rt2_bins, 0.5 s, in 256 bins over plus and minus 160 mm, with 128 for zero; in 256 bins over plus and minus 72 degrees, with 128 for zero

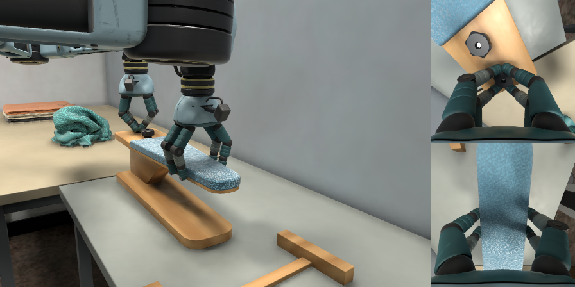R 454 29 911, 0 0 -100, -97 -22 0, 62, tips 19 -38 131, 19 40 131, -19 43 131, -19 -42 131. L 389 337 931, 1 0 -100, -94 35 -1, 0, tips 21 5 129, 19 -9 129, -19 -9 130, -19 11 130. Base. Camera 270 -561 1115, 34 91 -25, 94 -34 1

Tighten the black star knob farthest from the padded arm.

0 128 128 128 128 128 128 146 128 128 128 128 128 128 128 128 128 128 128 128 128 128 135 128 128 129 187 127 151 134 128 102 137 128 100 139 128 155 138 128 128 128
